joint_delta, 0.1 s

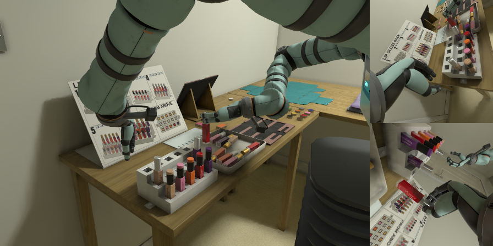R joints 63 53 -89 128 1 -90 55, 484 -118 163, 88 -36 -31, 40 91 8, 12, tips 14 27 104, 18 52 105, 4 52 105. L joints 113 54 -135 83 -9 32 93, 567 194 173, 0 0 -100, -46 89 0, 21, tips 13 -22 104, 18 -56 105, 4 -56 105. Torso joints 265. Base. Camera 224 652 466, 37 -85 -37, -92 -40 0

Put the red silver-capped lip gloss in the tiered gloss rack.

R537481469488487514458488t502516494i499489496m500494498 L503501499502500500501501t500500500i500500500m500500500 T499
